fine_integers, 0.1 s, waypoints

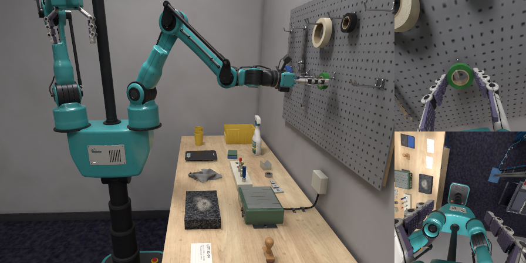R 363 36 739, 0 0 -100, 0 -100 0, 116. L 264 919 588, 0 100 -7, 100 0 0, 62. Camera 1279 439 704, -96 0 -29, 1 100 -2
36310,3649,73879,31395,-3,-29,11600,26450,91884,58840,-12629,-12543,-11765,6212

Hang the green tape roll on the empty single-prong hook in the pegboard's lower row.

36323,3657,73894,31405,-2,-14,11600,26456,91823,58873,-12746,-12661,-11689,8230
